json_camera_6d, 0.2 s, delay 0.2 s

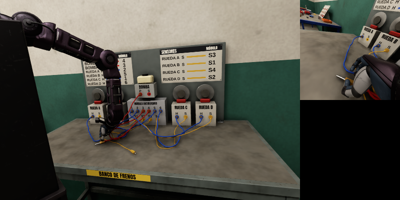R -271 215 927, -32 94 9, -37 -22 90, 15, tips 14 20 91, 14 59 92, 5 37 63, -9 33 55, -18 33 50. Base. Camera 423, -7 -97 -22
{"arm": {"position": [-0.271, 0.215, 0.927], "rotation": [-0.869, -0.257, -0.422, -0.374, -0.217, 0.902], "gripper": 0.015, "thumb": [0.014, 0.020, 0.091], "index": [0.014, 0.059, 0.092], "middle": [0.005, 0.037, 0.063], "ring": [-0.009, 0.033, 0.055], "little": [-0.018, 0.033, 0.050]}, "base": [0.000, 0.000, 0.000]}

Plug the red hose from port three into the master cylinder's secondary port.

{"arm": {"position": [-0.271, 0.225, 0.928], "rotation": [-0.857, -0.282, -0.432, -0.382, -0.215, 0.899], "gripper": 0.015, "thumb": [0.014, 0.020, 0.091], "index": [0.014, 0.059, 0.092], "middle": [0.005, 0.037, 0.063], "ring": [-0.009, 0.033, 0.055], "little": [-0.018, 0.033, 0.050]}, "base": [0.000, 0.000, 0.000]}
